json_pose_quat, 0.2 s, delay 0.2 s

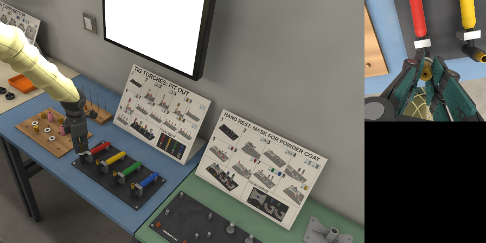R 563 -248 113, 1 0 -100, -44 -90 -1, 14. Base. Camera 21 -1010 1026, 66 39 -64, 57 -81 10
{"arm": {"position": [0.563, -0.248, 0.113], "rotation": [0.002, -0.974, 0.227, -0.004], "gripper": 0.014}, "base": [0.000, 0.000, 0.000]}

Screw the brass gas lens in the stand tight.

{"arm": {"position": [0.564, -0.249, 0.113], "rotation": [0.001, -0.875, 0.484, -0.004], "gripper": 0.000}}
